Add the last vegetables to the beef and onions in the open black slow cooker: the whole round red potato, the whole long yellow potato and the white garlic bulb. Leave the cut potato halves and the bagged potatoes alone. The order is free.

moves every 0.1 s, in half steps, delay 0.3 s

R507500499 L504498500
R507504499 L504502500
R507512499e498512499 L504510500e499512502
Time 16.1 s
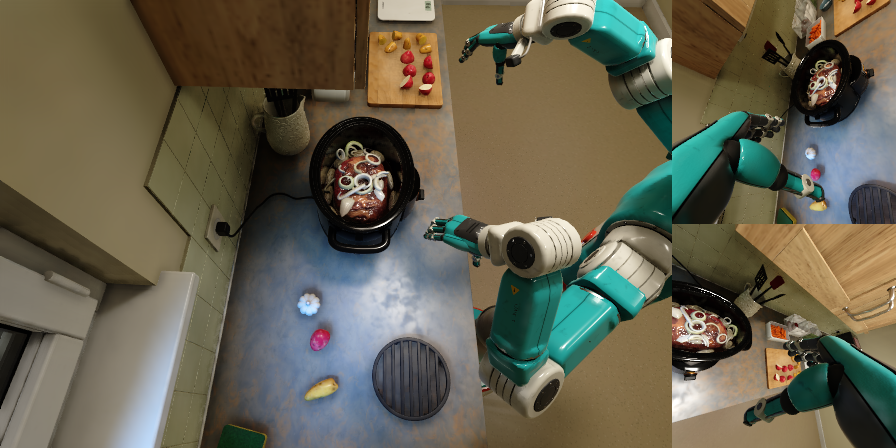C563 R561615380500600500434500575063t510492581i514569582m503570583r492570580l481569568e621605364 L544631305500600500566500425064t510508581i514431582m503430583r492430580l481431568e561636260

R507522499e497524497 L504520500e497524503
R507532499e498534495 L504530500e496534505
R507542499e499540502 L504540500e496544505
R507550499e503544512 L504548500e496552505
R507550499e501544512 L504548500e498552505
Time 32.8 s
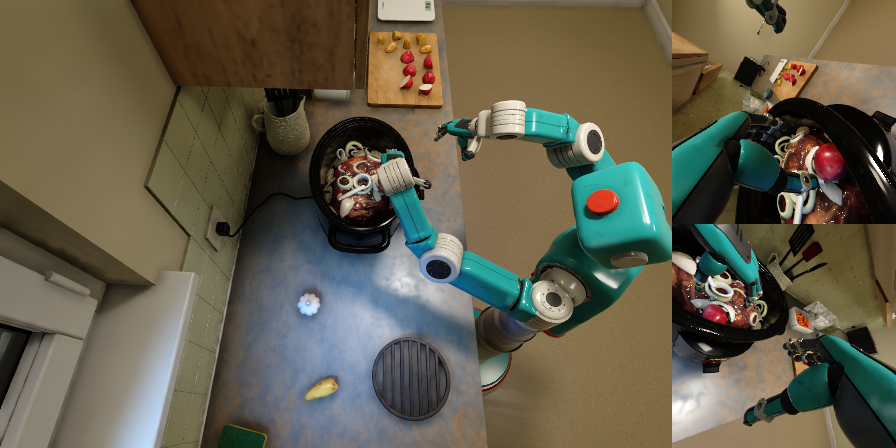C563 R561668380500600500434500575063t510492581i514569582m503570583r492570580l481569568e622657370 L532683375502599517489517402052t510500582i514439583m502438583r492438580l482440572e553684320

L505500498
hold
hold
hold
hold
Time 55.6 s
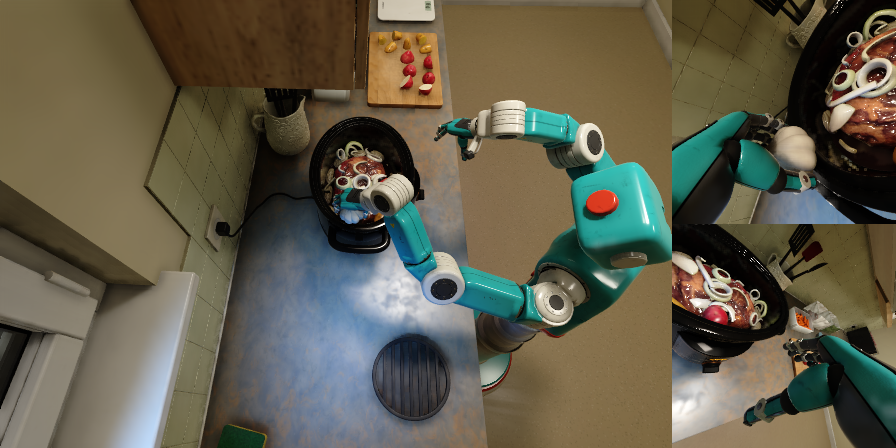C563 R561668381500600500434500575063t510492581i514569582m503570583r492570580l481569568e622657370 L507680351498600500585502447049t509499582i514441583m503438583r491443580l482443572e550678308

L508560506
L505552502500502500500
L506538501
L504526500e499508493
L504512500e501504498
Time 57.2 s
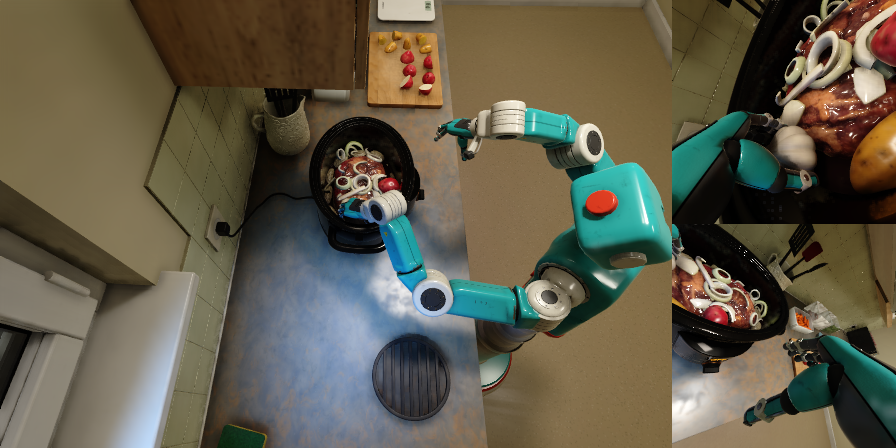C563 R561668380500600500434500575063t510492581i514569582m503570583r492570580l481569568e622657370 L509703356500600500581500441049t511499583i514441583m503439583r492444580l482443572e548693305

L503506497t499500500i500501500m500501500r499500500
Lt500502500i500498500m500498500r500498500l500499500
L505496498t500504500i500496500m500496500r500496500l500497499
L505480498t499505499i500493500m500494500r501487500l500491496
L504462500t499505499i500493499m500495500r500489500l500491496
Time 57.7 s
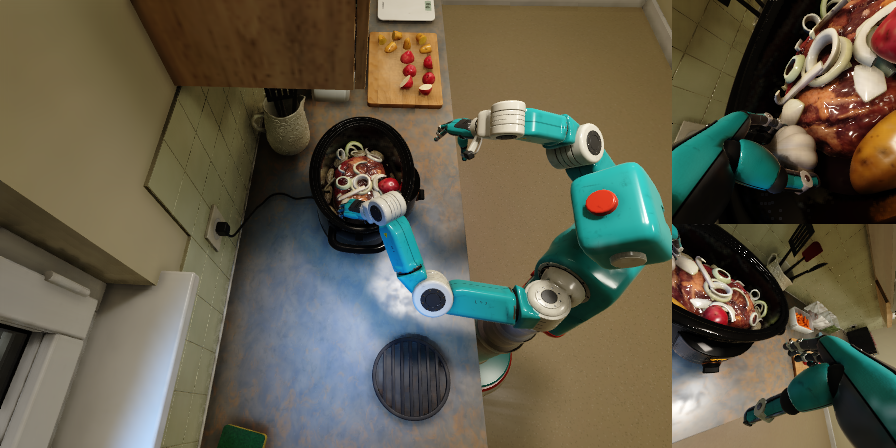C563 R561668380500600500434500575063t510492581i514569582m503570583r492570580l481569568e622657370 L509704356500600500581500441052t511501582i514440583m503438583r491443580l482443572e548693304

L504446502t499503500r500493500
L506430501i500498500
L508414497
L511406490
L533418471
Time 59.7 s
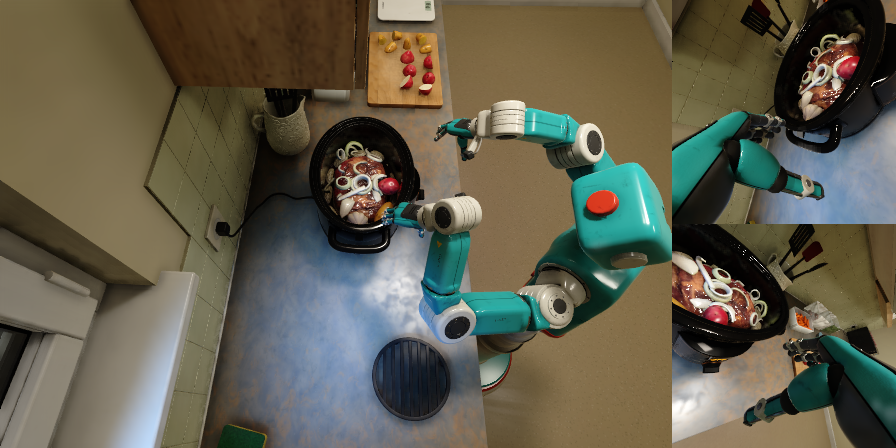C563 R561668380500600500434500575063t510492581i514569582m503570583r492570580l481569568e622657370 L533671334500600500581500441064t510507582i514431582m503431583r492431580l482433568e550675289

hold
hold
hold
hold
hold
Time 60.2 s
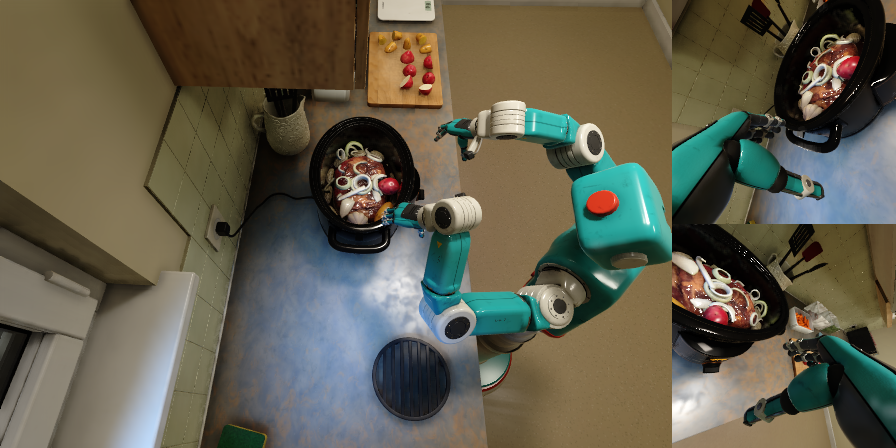C563 R561668380500600500434500575063t510492581i514569582m503570583r492570580l481569568e622657370 L533671334500600500581500441064t510507582i514431582m503431583r492431580l482433568e550675289

done
